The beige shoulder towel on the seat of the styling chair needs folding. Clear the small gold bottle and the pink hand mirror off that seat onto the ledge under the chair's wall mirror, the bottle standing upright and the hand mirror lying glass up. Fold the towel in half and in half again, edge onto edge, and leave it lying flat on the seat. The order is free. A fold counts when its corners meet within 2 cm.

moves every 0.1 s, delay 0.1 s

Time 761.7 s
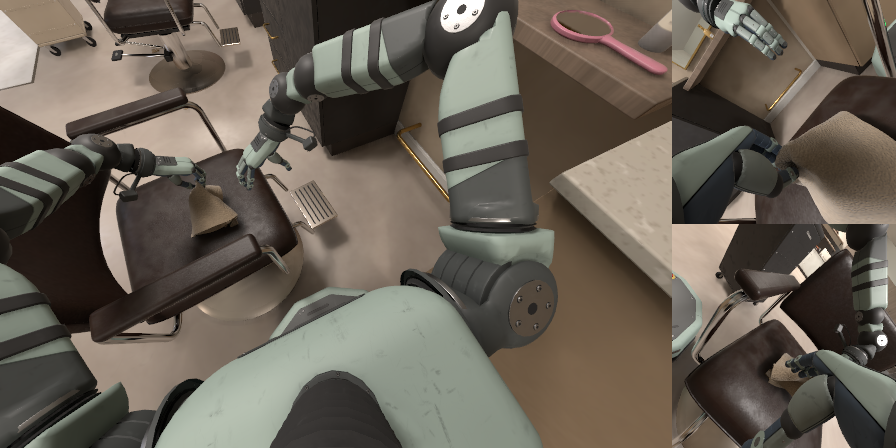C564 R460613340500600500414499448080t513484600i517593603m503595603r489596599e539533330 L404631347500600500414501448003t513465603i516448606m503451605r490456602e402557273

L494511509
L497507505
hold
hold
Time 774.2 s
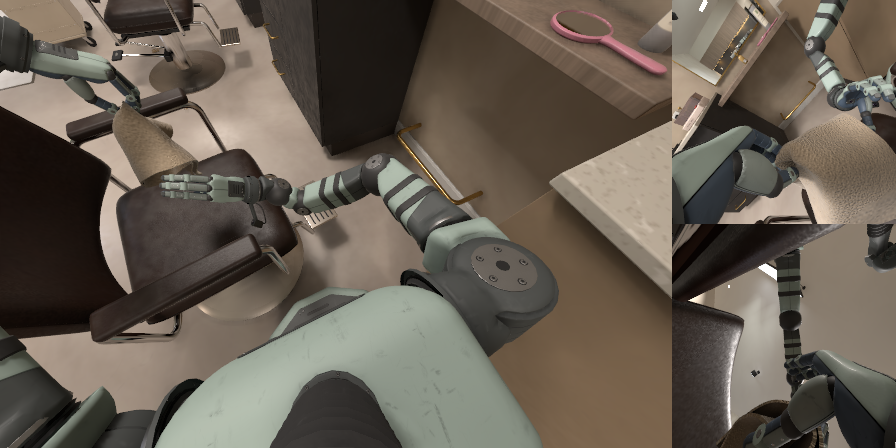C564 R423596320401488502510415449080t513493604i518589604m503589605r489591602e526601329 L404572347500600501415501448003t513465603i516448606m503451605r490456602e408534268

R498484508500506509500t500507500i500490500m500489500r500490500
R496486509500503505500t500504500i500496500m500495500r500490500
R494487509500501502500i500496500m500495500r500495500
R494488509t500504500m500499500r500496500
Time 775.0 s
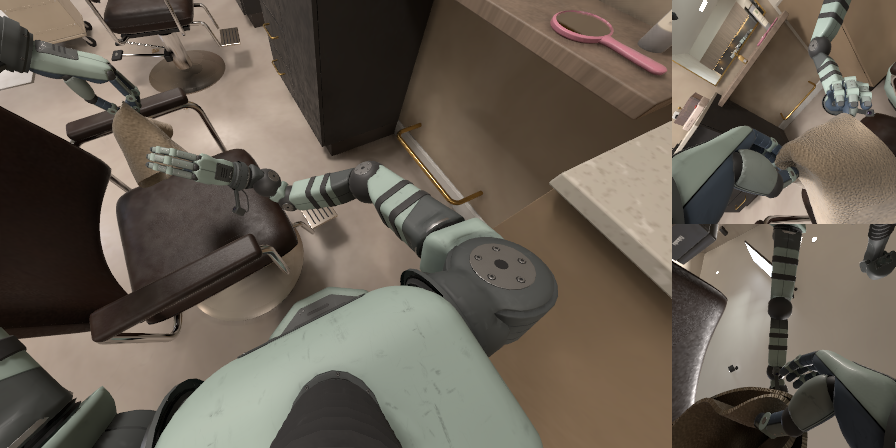C564 R419585327403477509515416448055t513508604i517575605m503576605r489574602e521599328 L404572347500600501415501448003t513465603i516448606m503451605r490456602e408534268

R504488495501497495500i500491500m500490500r500495500
R505488495501495491500t500504500i500495500m500495500r500495500
R505489495501494489500t500504500i500495500m500495500r500495500
R503493497501496493500t500501500i500499500m500499500r500495500
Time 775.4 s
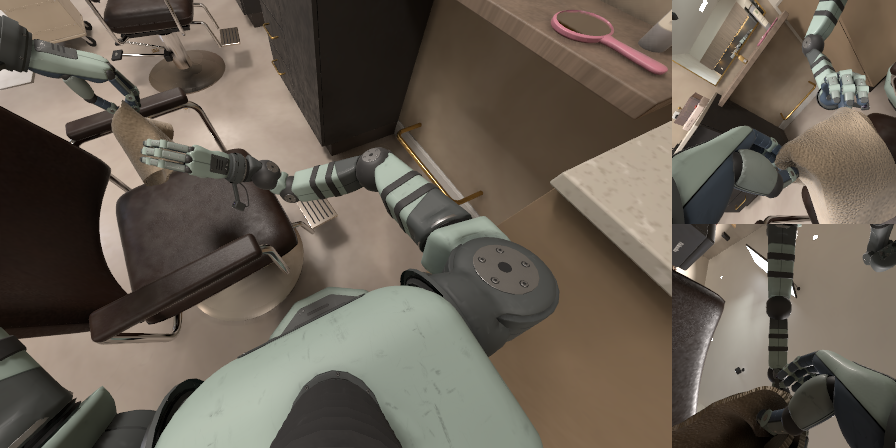C564 R420579325401489502509415448041t513513604i517566605m503566605r489567602e527590334 L404572347500600501415501448003t513465603i516448606m503451605r490456602e408534268

Rt500506499i500495499m500497499r500494500
Rt499500500i500498500m500499500r500499500
Rt500503500i500498500m500499500r500499500
Rt501510499i500494500m500496500r500497500
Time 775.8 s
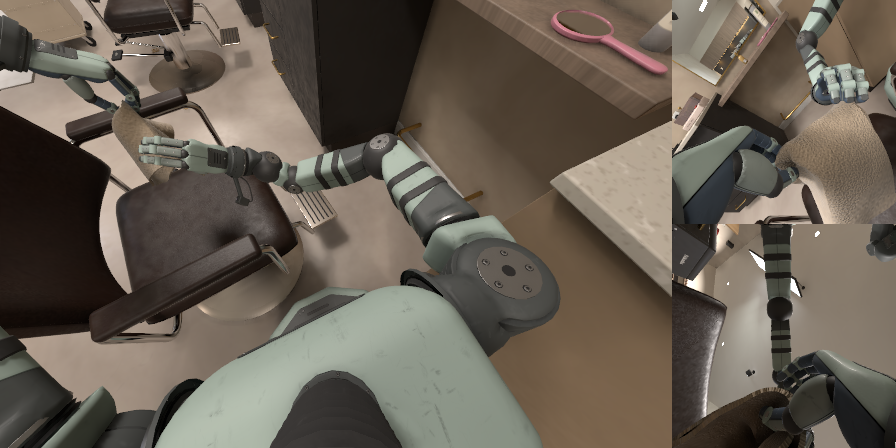C564 R420579325400490501508415447036t513515604i517563605m503564605r489563602e528588334 L404572347500600501415501448003t513465603i516448606m503451605r490456602e408534268

Rt500500501i501500500m500499500r500501500
Rt500497500i500502500
hold
hold
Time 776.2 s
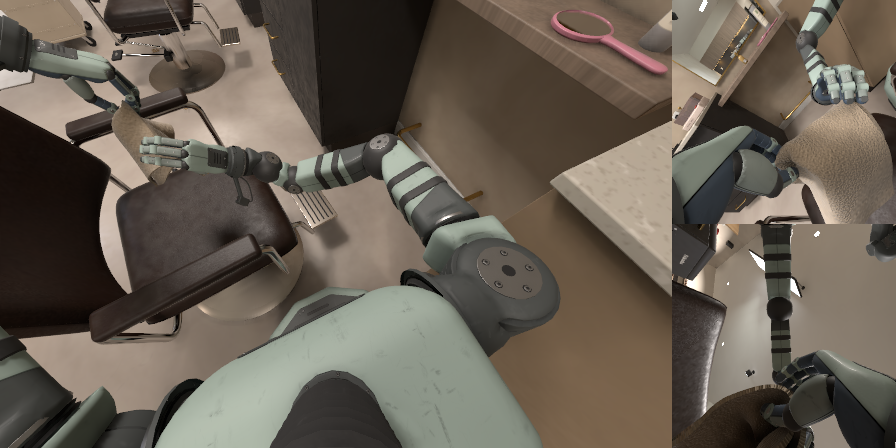C564 R420579325400490501508415447035t513516604i518563605m503563605r489563602e528588334 L404572347500600501415501448003t513465603i516448606m503451605r490456602e408534268

hold
hold
hold
hold
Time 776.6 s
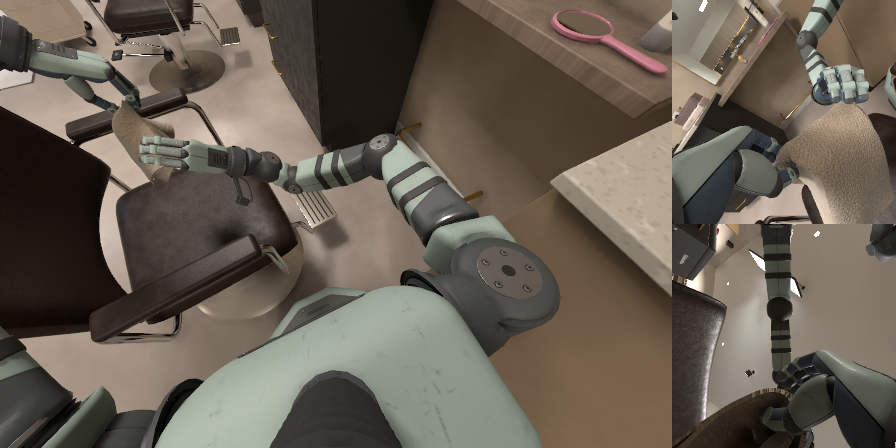C564 R420579325400490501508415447036t513515604i517564605m503563605r489564602e528588334 L404572347500600501415501448003t513465603i516448606m503451605r490456602e408534268

hold
hold
hold
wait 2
R501500501t500503500i500498500m500498500r500497500
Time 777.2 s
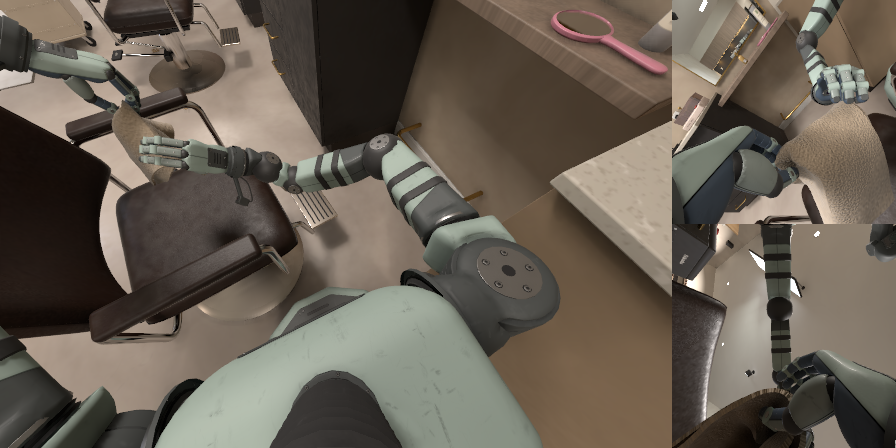C564 R420579325400490501508415447036t513515604i517564605m503563605r489564602e528588334 L404572347500600501415501448003t513465603i516448606m503451605r490456602e408534268

R500501502i500499500m501500500r500495500
R500501503t500508499i500496500m500498500r500495500
R500501503t500502500i500498500m500498500r500498500
R500502502t500504500i500495500m500496500r500497500
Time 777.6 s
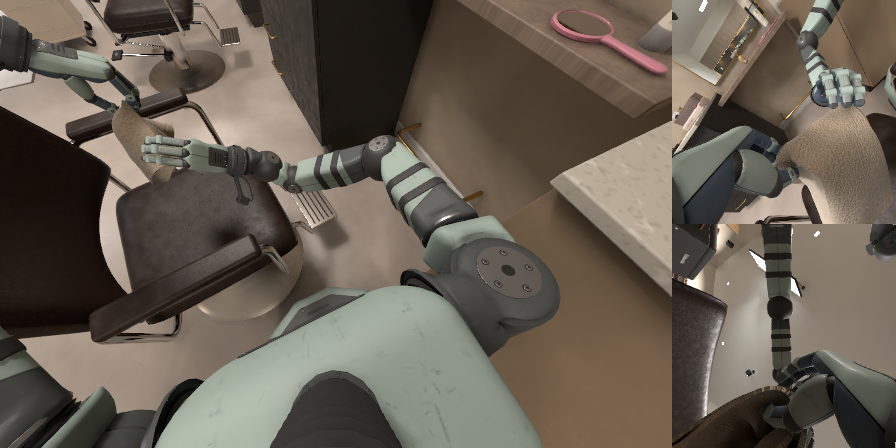C564 R420580326400490501508415447028t513520604i517561605m503561605r489559602e527589334 L404572347500600501415501448003t513465603i516448606m503451605r490456602e408534268

R500502502t500504500i500494500m500494500r500495500
R500502502t500507500i500491500m500492500r500495500
R501502501t500503500i500495500m500496500r500495500
R501501500t500503500i500495500m500495500r500495500
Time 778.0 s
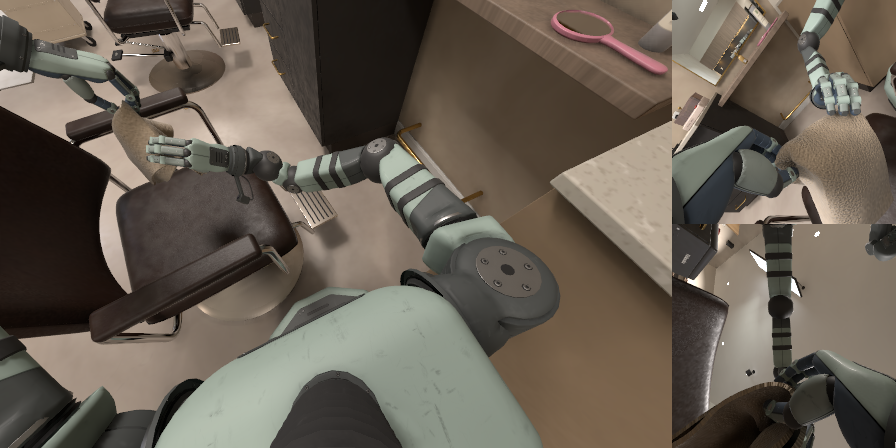C564 R419581327400490501508415447016t513525604i517553605m504554605r489554602e526590334 L404572347500600501415501448003t513465603i516448606m503451605r490456602e408534268

Rt499502500m500496500
Rt499503500
Rt500503500i500497500m500496500r500498500
R501500500t500504500i500495500m500495500r500495500
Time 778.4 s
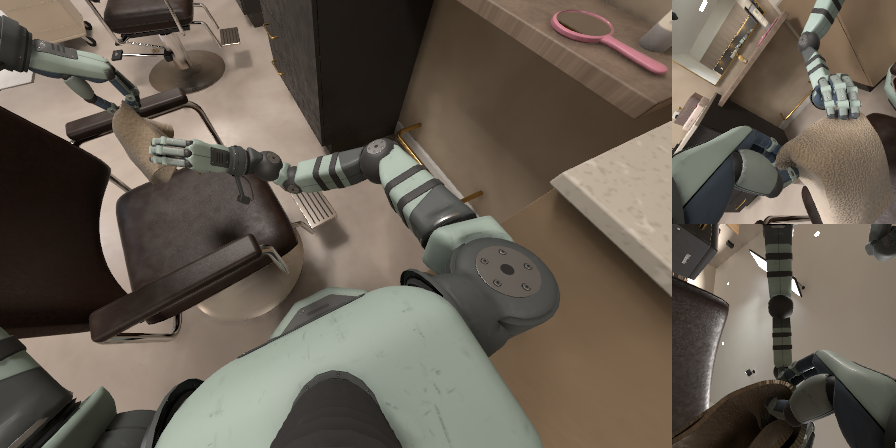C564 R419581327400490501508415447010t513527604i517550605m504550605r489550602e526590333 L404572347500600501415501448003t513465603i516448606m503451605r490456602e408534267

Rt500504500i500495500m500495500r500495500
Rt500504500i500494500m500495500r500494500
Rt500505500i500494499m500494500r500494500
Rt500507499i500492498m500494499r500494500
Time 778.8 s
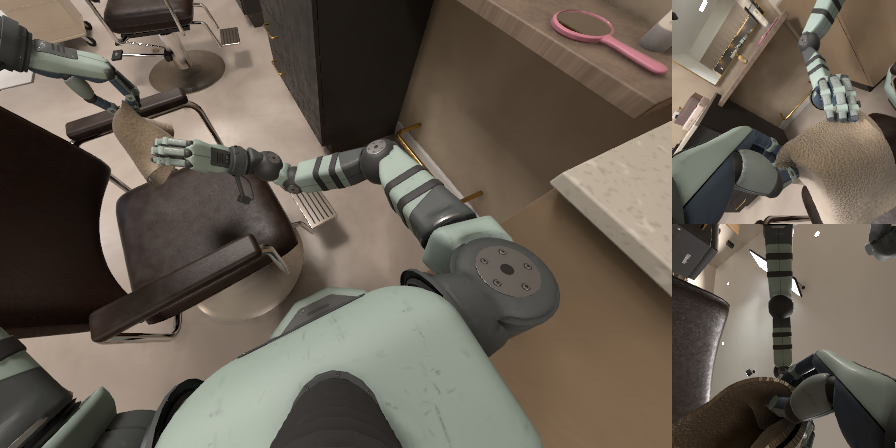C564 R419582328400490501508415447005t512527605i517545606m503545606r489544603e526591333 L404572347500600501415501448003t513465603i516448606m503451605r490456602e408534267

Rt500503499m500493499r500495499
Rt500509498i500495498m500496498
Rt501516495i499492497m501495497
Rt502523492i499489495m501494496
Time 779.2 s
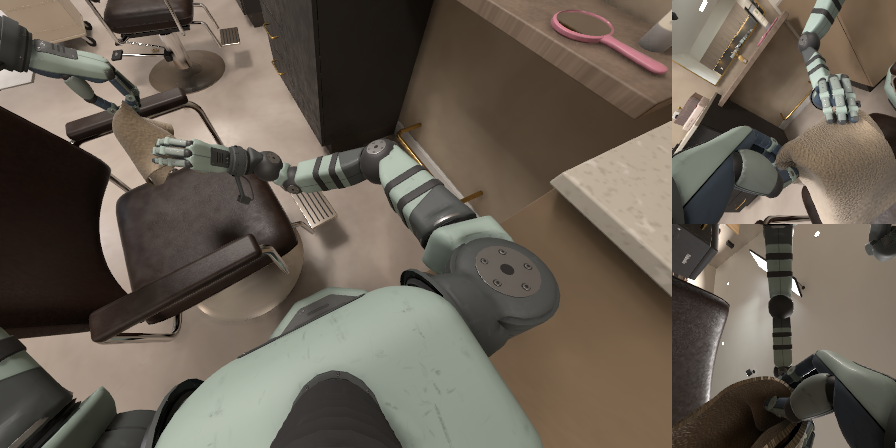C564 R419582328400490501508415447004t513527605i518544606m503544606r489540603e526591333 L404572347500600501415501448003t513465603i516448606m503451605r490456602e408534267

Rt502523492i499487495
hold
R501498499500500499500i496488495
R501493497499501493500t501524491m500492496r501497499
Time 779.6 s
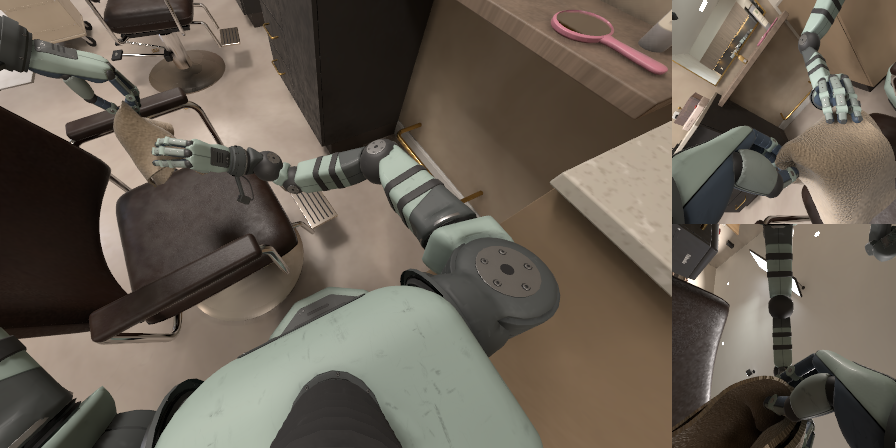C564 R419581328400491501507415447004t513527606i521543606m504544606r488541603e527590334 L404572347500600501415501448003t513465603i516448606m503451605r490456602e408534267

R502489496498503488500
R503487495497504485500i500487495
R503488495497505484500
R502487495498505484500
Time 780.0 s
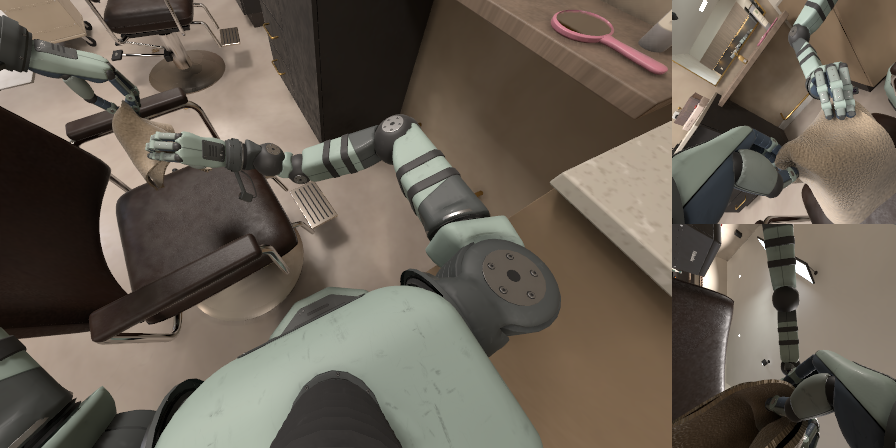C564 R420577326401512506487414451003t511527606i514542605m503543606r489540603e534576338 L404572347500600501415501448003t513465603i516448606m503451605r490456602e408534267

R502487495499504485500
R502486496499503485500
R502487497499503484500e511467499
R501486497499504484500
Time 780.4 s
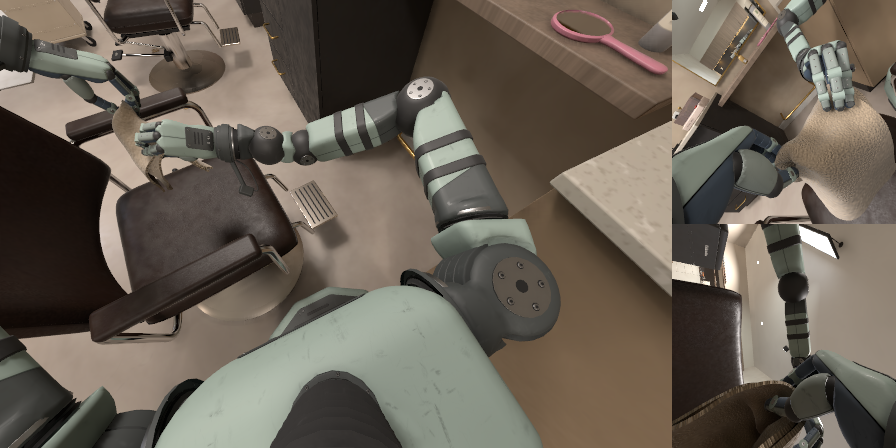C564 R420573325408537512462420454003t512526606i515542605m503542606r489540603e540561339 L404572347500600501415501448003t513465603i516448606m503451605r490456602e408534267

R501487497500504485500
R501492498500502491500
hold
hold
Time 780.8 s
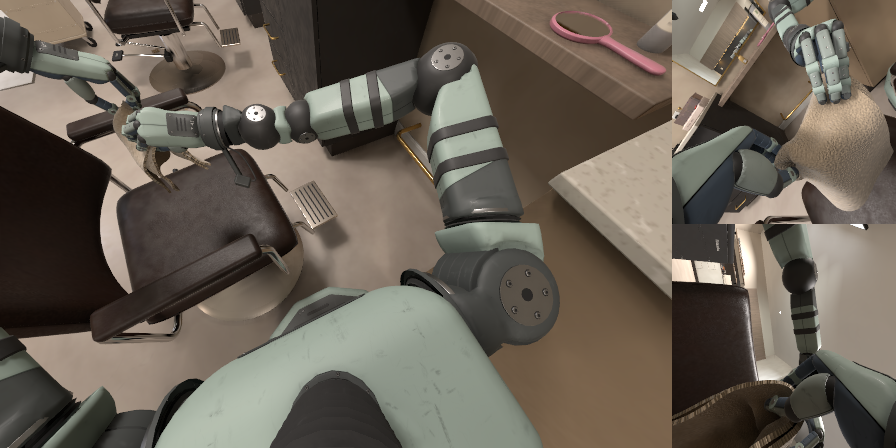C564 R420571324413547514452425455003t512526606i515541605m503542606r489539602e542551338 L404573348500600501415501448003t513465603i516448606m503451605r490456602e408534268

R501499500500500500500
hold
hold
R501499499
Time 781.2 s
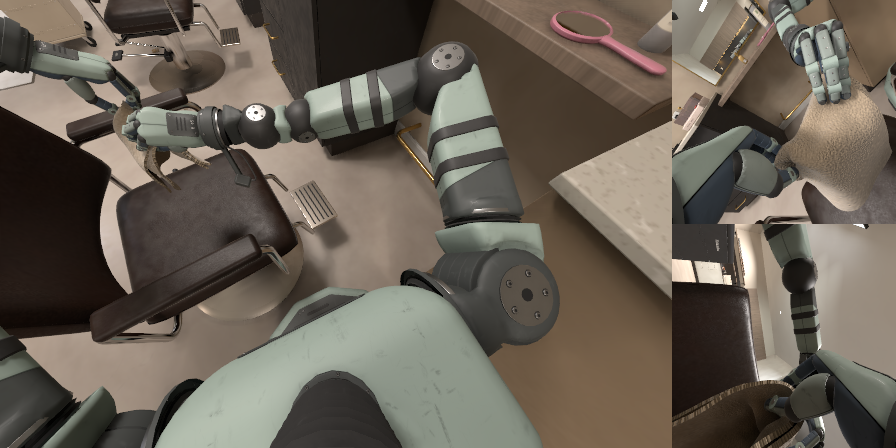C564 R420571324413547514452425455003t512526606i515541605m503542606r489539602e542551337 L404573347500600501415501448003t513465603i516448606m503451605r490456602e408534268

hold
hold
hold
hold
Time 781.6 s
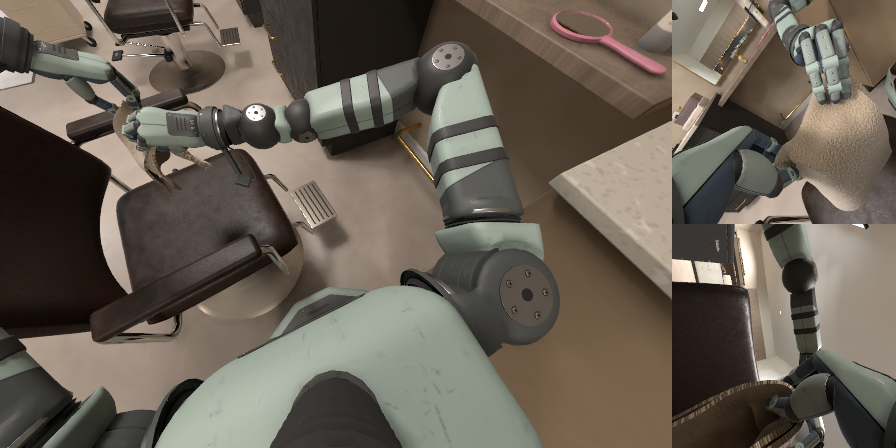C564 R421571324413547514452425455003t512526606i515541605m503542606r489539602e542551337 L404573347500600501415501448003t513465603i516448606m503451605r490456602e408534267

hold
hold
hold
hold
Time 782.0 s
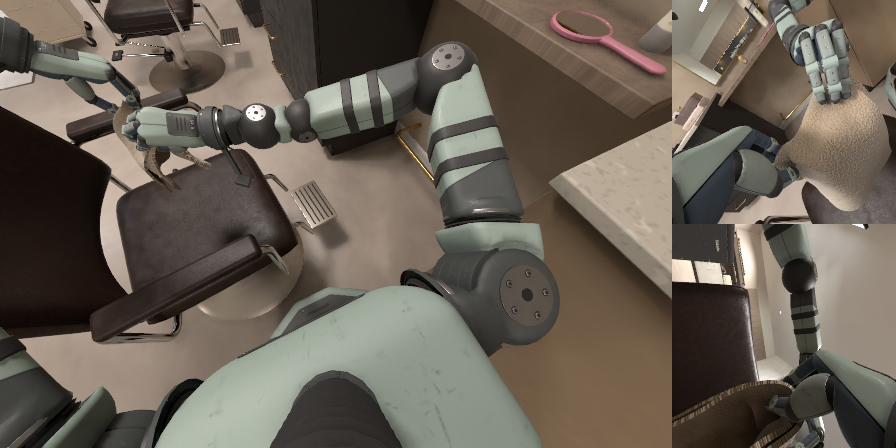C564 R421571324413547514452425455003t512526606i515541605m503542606r489539602e542551337 L404573347500600501415501448003t513465603i516448606m503451605r490456602e408534267

hold
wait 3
Re496492497
Re493482494
Re490478492
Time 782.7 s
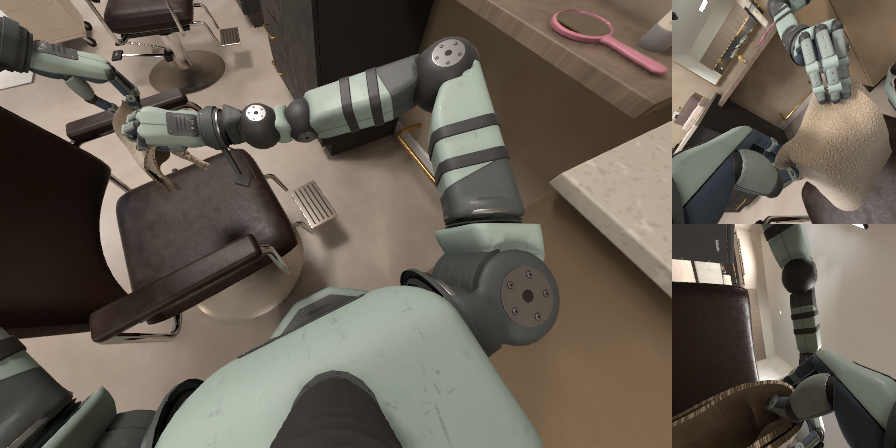C564 R421571324413547514452425455003t512526606i515541605m503542606r489539602e540547336 L404572347500600501415501448003t513465603i516448606m503451605r490456602e408534267

Re488477490
R501499499e487478489
Re486480488
Re489486491
